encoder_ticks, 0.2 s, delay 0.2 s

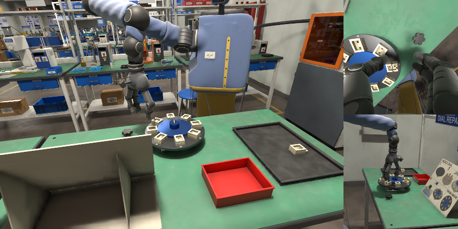R joints 125 45 -122 112 -76 19 -87, 710 -300 134, 0 0 -100, -51 -86 0, 63, tips 0 -44 177, 15 42 178, -15 42 178. Torso joints 554. Camera 1352 16 473, -86 -24 -46, -25 97 -4
3465,2563,661,3323,1185,2265,1057,63,0,-44,177,15,42,178,-15,42,178,554

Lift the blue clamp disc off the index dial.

3472,2500,662,3331,1219,2288,1308,64,0,-44,177,15,43,178,-15,42,178,553
